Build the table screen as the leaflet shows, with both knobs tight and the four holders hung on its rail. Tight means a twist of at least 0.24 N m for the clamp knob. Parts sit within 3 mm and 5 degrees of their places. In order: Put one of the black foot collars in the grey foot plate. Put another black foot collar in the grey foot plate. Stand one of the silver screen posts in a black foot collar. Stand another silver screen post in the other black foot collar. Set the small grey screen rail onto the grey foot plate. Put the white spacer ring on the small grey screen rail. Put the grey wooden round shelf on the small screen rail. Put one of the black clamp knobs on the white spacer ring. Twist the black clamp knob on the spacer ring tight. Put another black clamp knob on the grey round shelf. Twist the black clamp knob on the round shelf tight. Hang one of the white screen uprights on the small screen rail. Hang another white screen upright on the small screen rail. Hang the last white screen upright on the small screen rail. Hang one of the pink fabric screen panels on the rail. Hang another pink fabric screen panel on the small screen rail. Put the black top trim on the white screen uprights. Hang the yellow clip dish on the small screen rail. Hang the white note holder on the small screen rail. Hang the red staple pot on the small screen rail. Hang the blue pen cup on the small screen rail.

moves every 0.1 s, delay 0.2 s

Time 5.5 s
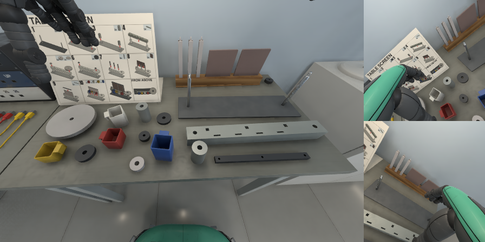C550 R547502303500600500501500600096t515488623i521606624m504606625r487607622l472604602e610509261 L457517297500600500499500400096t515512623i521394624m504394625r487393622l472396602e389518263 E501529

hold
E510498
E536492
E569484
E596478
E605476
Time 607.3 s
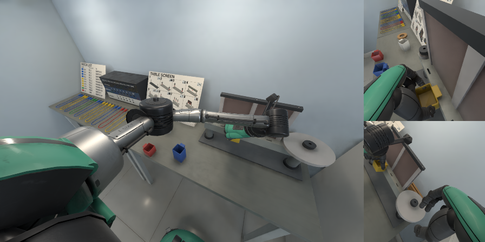C541 R609565288499598518496482598035t515522625i524572626m506572625r490540566l479539559e616536173 L551603343527590534585494448025t515481624i515428625m506455563r490457555l479458551e478554320 E532534

L500504499
L500504499
hold
L500499500
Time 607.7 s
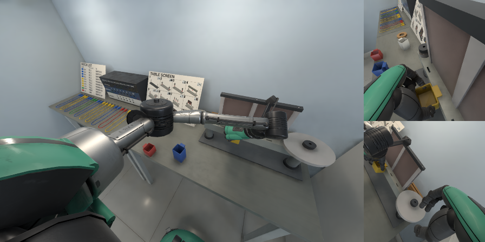C541 R609566288499598518496482598035t515522625i524572626m506572625r490540566l479539559e616536173 L551605342527590534586494448025t515481624i515428626m506455563r490457555l479458551e478555320 E532534

hold
L500500500
hold
hold
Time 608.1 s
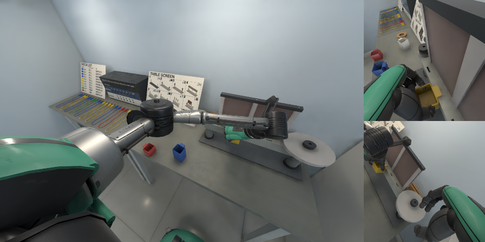C541 R609566288499598518496482598035t515522625i524572626m506572625r490540566l479539559e616536173 L552605343526590534585494448025t515481624i515428626m506455563r490457555l479458551e478555320 E532534

hold
Lt501488498i501512497
Lt501494499i501505499
Lt500501500i500499500
Lt500501500
Lt500502500i500499500
Lt500502500i500498500
Lt500504500i500496500
Lt500508500i500490500m500501505r500502505l500502504
Li500490500m500502507r500501505l500501505
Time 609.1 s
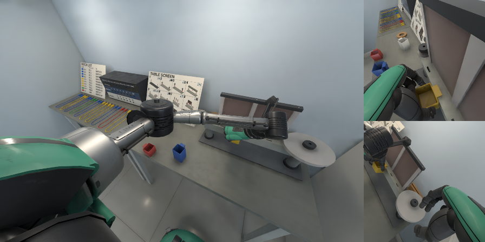C541 R609565288499598518496482598035t515522625i524572626m506572625r490540566l479539559e616536173 L552605342526590534585494448028t515484624i515425626m506455563r490457555l479458551e478555320 E532534

Li500494500m500502507r500501505l500501506
Lm500500506r500501506l500501505
Lm500499504
Lm500499503r500501504
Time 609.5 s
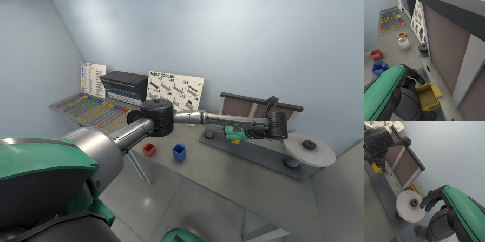C541 R609565288499598518496482598035t515522625i524572626m506572625r490540566l479539559e616536173 L552605342526590534586494448040t515491624i515415626m506457569r490458560l479460556e478555320 E532534

Ll500500501
hold
hold
L499492500t500502500i500498500
L499484499
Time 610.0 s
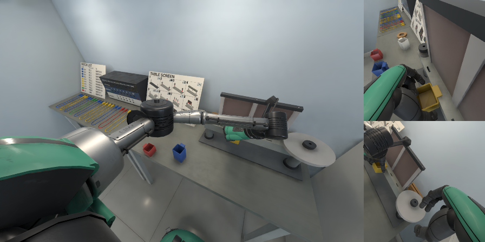C541 R609565288499598518496482598035t515522625i524572626m506572625r490540566l479539559e616536173 L552605342527590534586494448041t515492624i515415626m506456574r490460566l479461559e478555320 E532534

L496478497500502501500
L492476496499504502500e492481508
L480475495498507504500e482472512
L469478496497508505500e471470514
